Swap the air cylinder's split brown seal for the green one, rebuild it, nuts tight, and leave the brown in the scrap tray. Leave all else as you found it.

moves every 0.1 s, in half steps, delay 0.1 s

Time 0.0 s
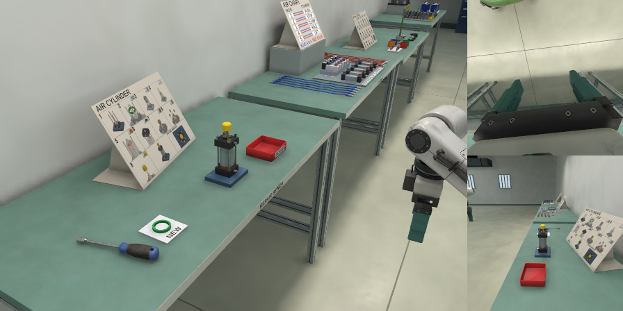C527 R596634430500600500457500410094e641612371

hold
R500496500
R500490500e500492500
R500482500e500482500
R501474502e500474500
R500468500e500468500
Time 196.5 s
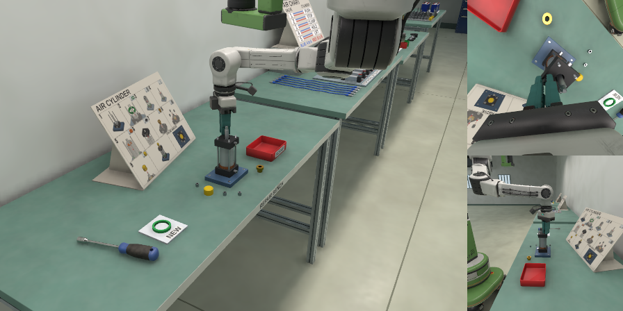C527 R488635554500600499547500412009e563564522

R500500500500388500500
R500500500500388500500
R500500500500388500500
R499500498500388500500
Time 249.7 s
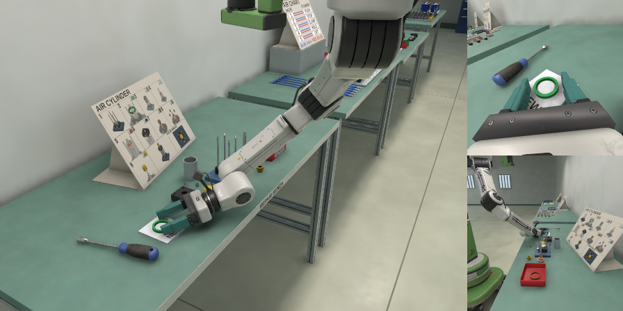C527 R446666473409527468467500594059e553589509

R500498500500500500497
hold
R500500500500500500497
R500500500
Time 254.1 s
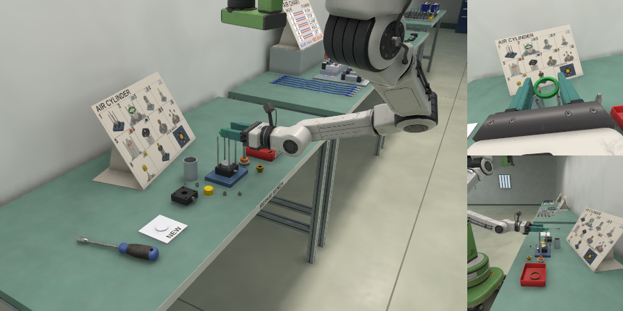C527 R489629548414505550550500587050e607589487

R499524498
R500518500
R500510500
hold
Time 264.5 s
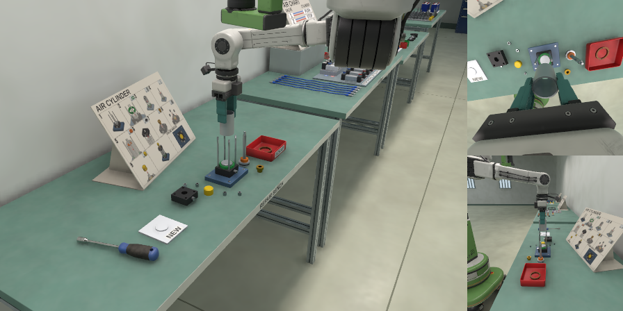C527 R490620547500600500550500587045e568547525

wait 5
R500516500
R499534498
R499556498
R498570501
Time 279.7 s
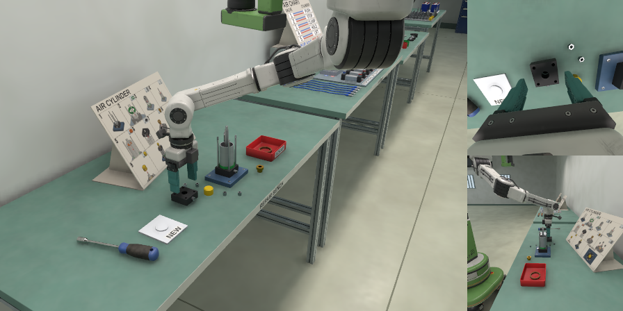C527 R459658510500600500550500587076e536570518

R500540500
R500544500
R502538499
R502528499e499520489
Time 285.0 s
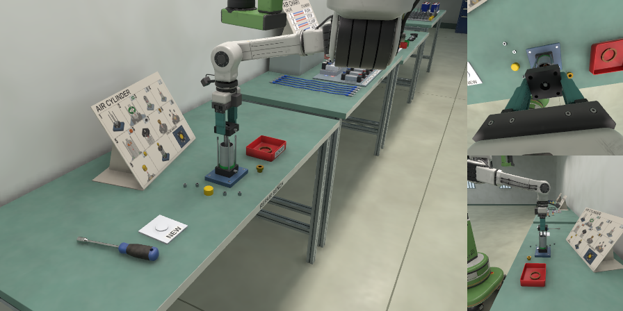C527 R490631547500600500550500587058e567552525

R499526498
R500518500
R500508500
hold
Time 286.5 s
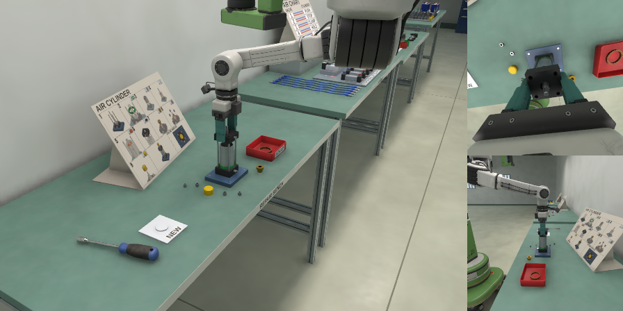C527 R489635547500600500550500587058e566555524

hold
R497500499
R499500498
hold
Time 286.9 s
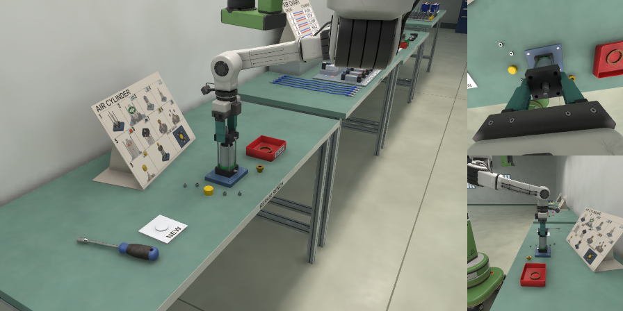C527 R489636547500600500550500587058e565555524

R502502499
hold
hold
hold
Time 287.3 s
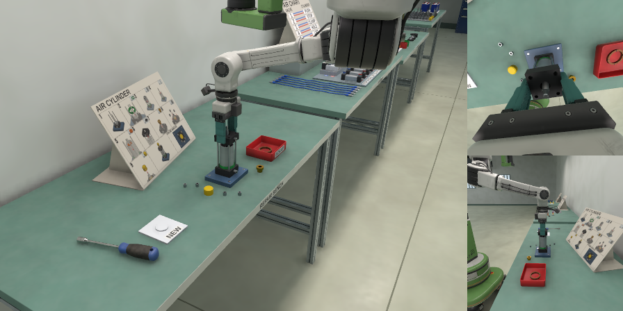C527 R490637547500600500550500587058e566556524

R500506500
R500514500
R500518500
R500516500
hold
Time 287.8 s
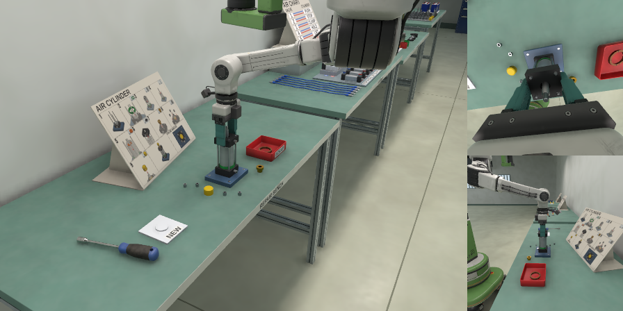C527 R489639547500600500550500587058e565557523

R502502499
hold
hold
hold
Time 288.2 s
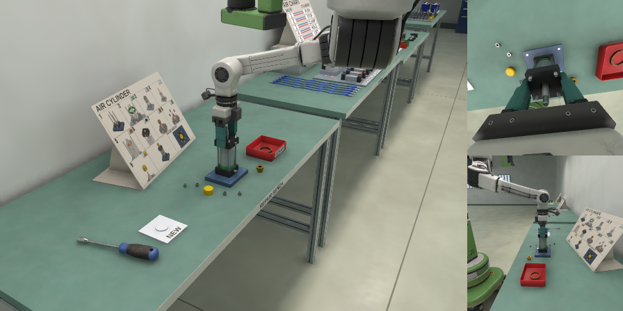C527 R490640547500600500550500587058e565558523

hold
R500500500500500500514
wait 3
R499500498
hold
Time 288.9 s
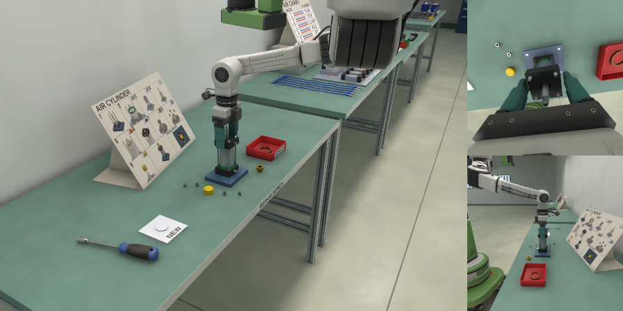C527 R490640547500600500550500587072e565558523

hold
hold
R500478500
R500452500
R501418502
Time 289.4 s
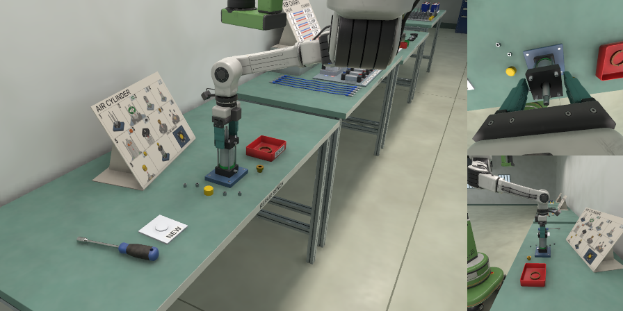C527 R489639547500600500550500587072e565557523

R500402500
R493406495500494500500
R483432489500484500460e494470506
R465484480500468500460
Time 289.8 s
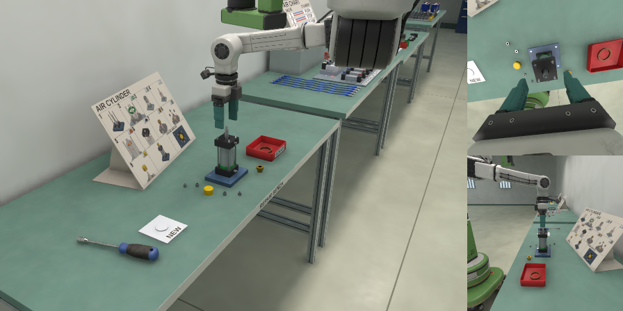C527 R489621547500600500548500587072e567547525

R450536474500454500460
R441572470499448498500
R439584467500446500460
R439590467500446500465
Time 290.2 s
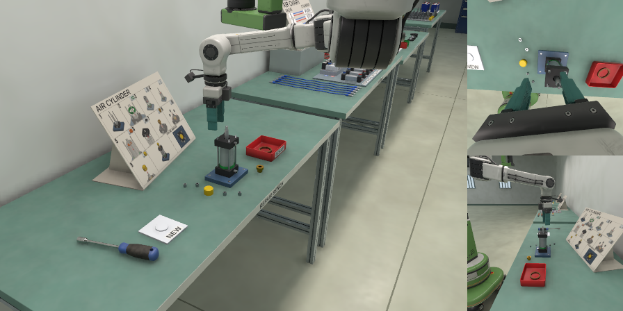C527 R480625542500600500521500598054e559550526

R440590468501444502500
R440590468501444502500
R440588468501446502500
R443582469500450500500
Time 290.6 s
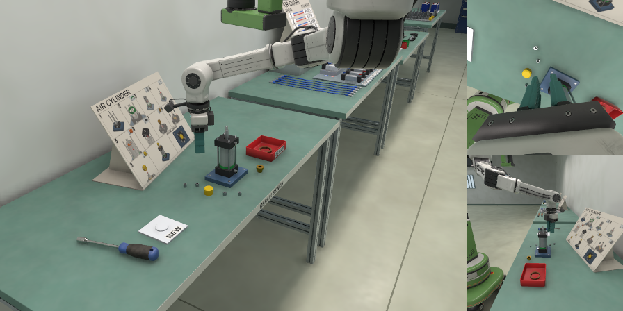C527 R467644535500600500481500598019e545560523

R450572474500456500500
R468556483501470502500
R484538491501484502500
R495518496
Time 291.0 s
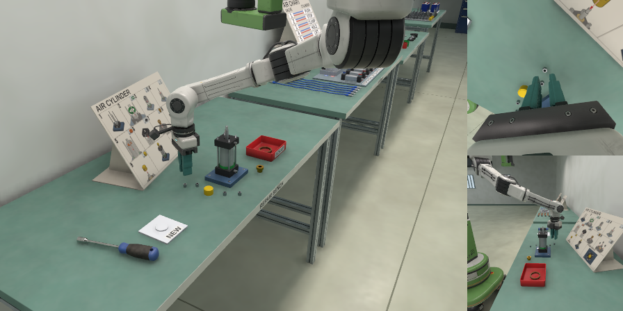C527 R457660530500600500452500588019e532568518

R497506499
hold
hold
hold
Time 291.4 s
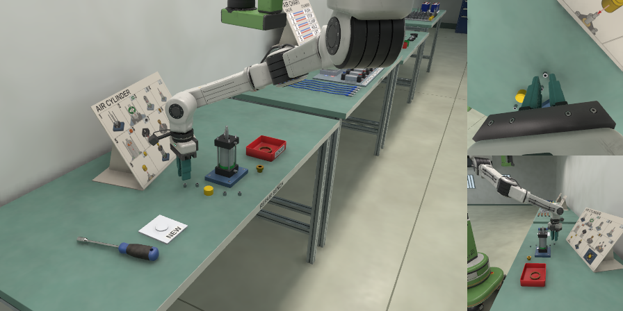C527 R456662530500600500450500587019e531569517

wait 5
R502516499500504500500
R503534501500506500500
R502542499
R500536500
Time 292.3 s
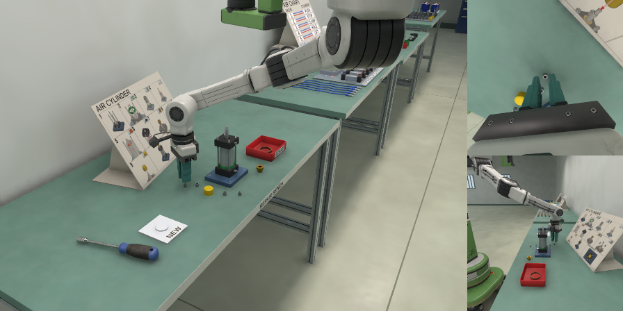C527 R457666530500600500452500588019e530571516

R500520500
hold
hold
R500500500500500500481
R500500500
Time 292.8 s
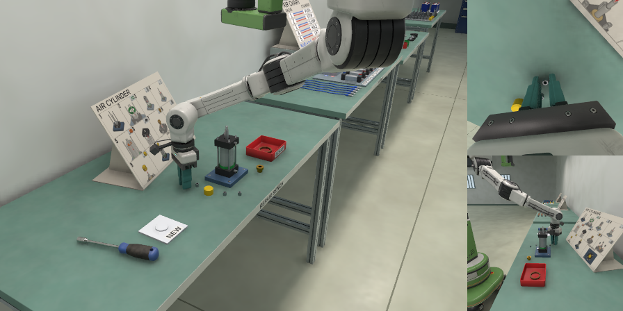C527 R457671530500600500452500588019e529574514

hold
hold
hold
hold
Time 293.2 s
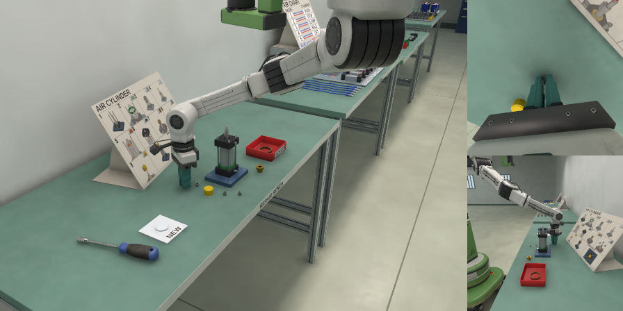C527 R457671530500600500452500588009e528574514

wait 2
R500478500
R501452502500498500500
R509422509500490500500
R519404515500476500500
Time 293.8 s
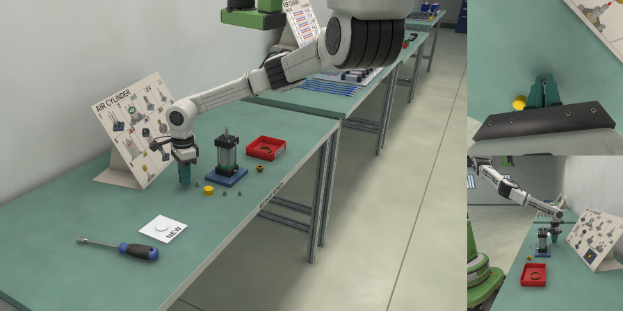C527 R457666530500600500452500588009e530571516

R536400524500456500500
R547406534499440498500e558448528
R555412543499432498500
R558414546499426498500
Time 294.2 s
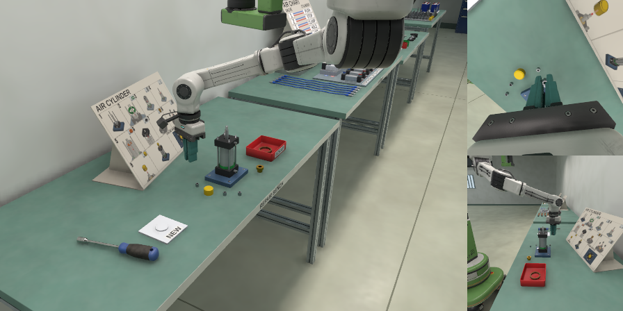C527 R463646535499600500429499570009e540560523

R558414546499424498500
R558416546500424500500
R558418546500424500500
R560422545499426498500
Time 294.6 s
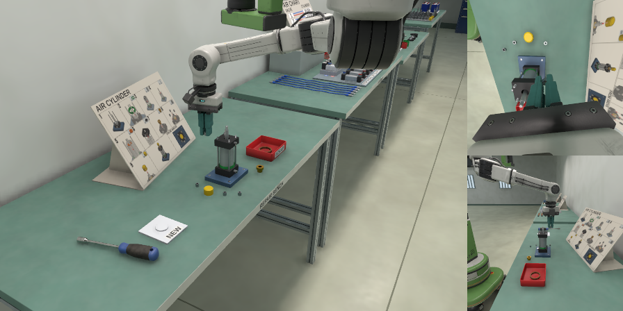C527 R476626546499600500401499517009e556545526

R553446540499434498500
R543480534500444500500
R527530522500462500500
R513564511500480500500
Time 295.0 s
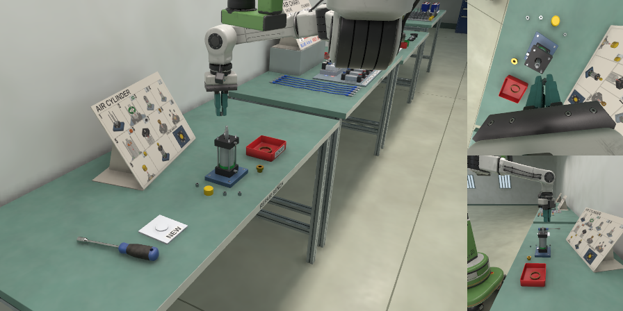C527 R486618553500600500403500476009e562541527

R505566504
R503544501
R502520499502500499500
R500508500
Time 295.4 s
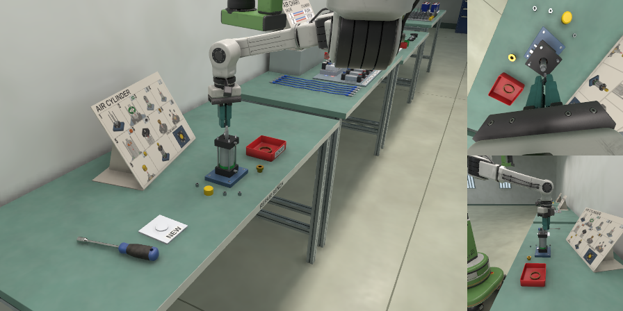C527 R488629554500600500405500468009e562548526

hold
hold
R499498498
hold
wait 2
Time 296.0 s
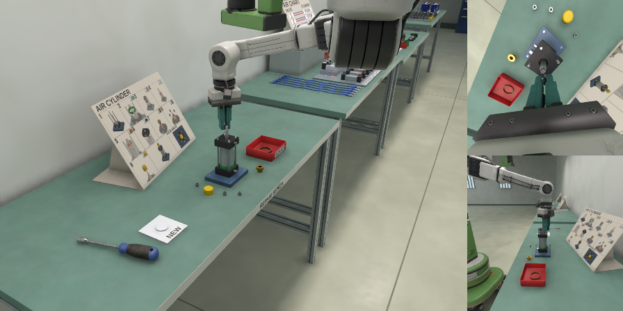C527 R488630554500600500405500468009e562548526

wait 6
R499510498
R499520498
R500522500
R500516500
R500510500
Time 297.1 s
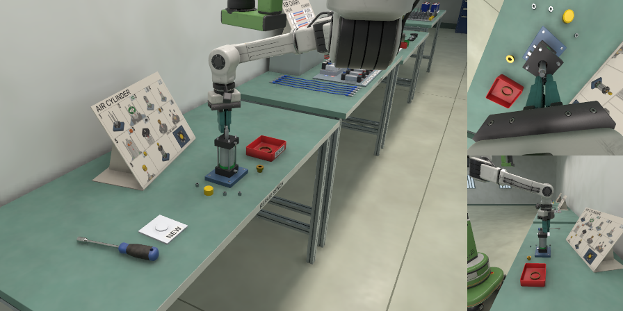C527 R488634554500600500405500468009e561550526

hold
hold
R499502498500542500500
R499502498500586500500
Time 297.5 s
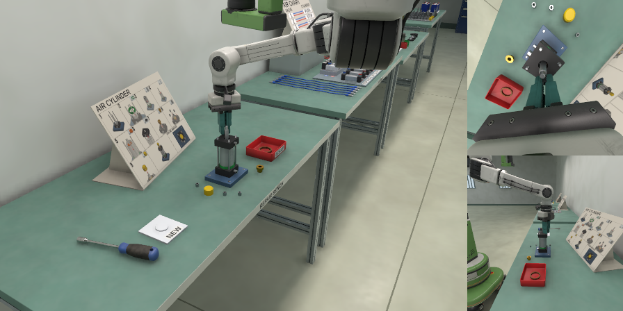C527 R488634554500600500405500468009e561550525

R499502498500608500500e503512496
R499502498501608502500
R499502498499608503500
R499502498499610503500
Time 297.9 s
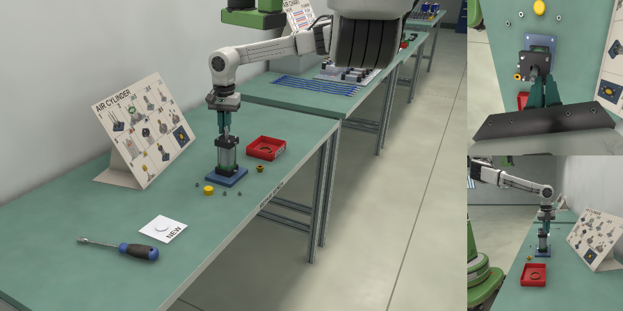C527 R488634554501600500406500534009e561552525

R499502498500610500500
R499502498500610500500
R499502498501608502500
R499502498501608502500
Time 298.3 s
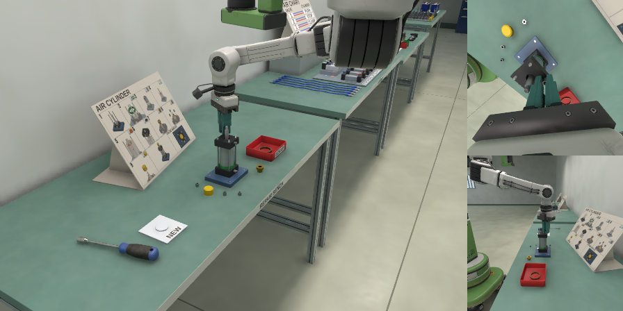C527 R488634554500600500457500590009e561552525

R499502498501610502500
R499502498500610500500
R499502498500610500500
R499502498501610502500e501518497
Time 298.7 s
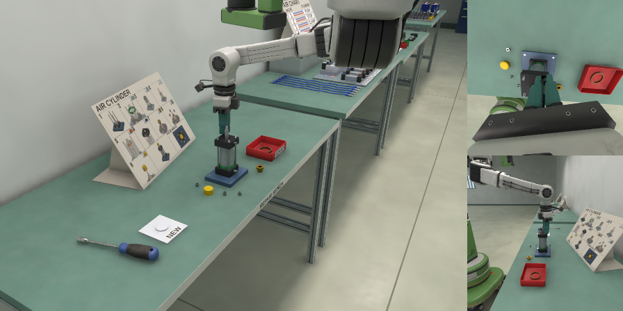C527 R488634554500600500533500594009e561553525

R499502498501610502500
R499502498501608502500
R499502498500608500500
R499502498498610501500
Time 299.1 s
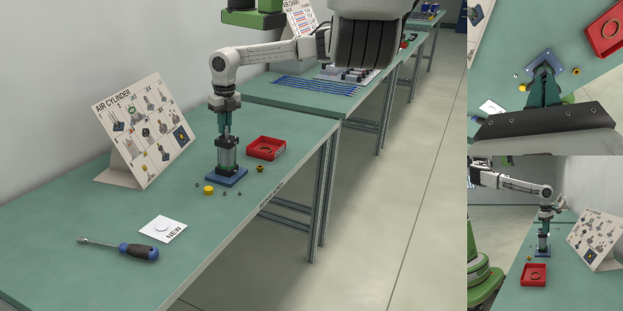C527 R488634554500600500590500544009e562556524

R499502498498610501500
R499502498500610500500
R499502498500608500500
R499502498501608502500
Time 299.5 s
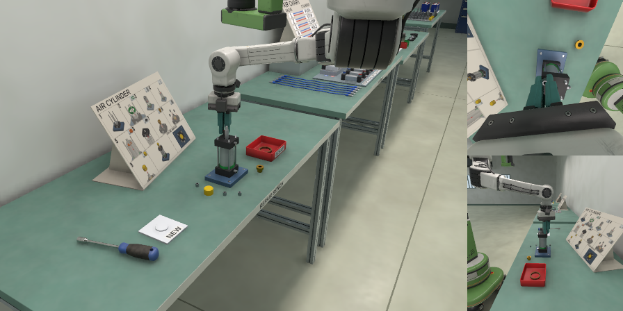C527 R488634554500600500595500468009e562557524

R500502500501610502500
R500502500500610500500
R499502498498610501500
R499502498498602501510
